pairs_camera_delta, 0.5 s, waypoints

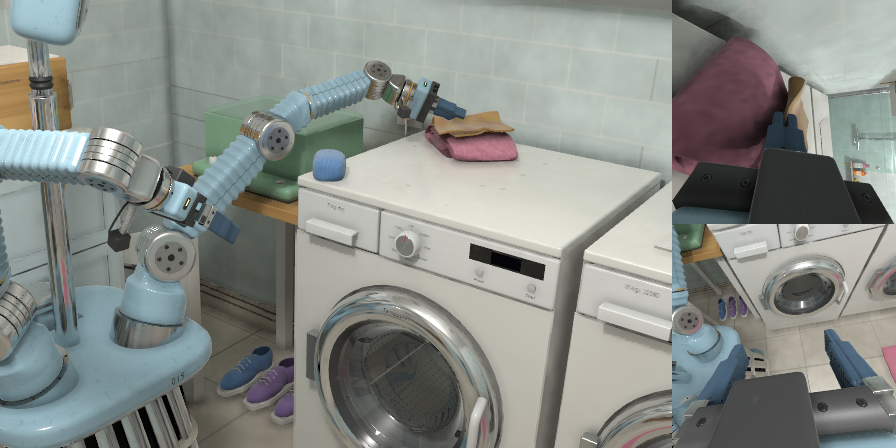R -201 1 1257, 45 38 81, 80 24 -55, 94. L 300 -264 1968, 93 38 2, 26 -59 -77, 4. Camera 545, 3 -93 -37

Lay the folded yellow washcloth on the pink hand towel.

R: position x=+0 y=+0 z=+0 | L: position x=-3 y=+7 z=+0 rotation rx=+0.4 ry=-0.2 rz=+0.5 grip=-4
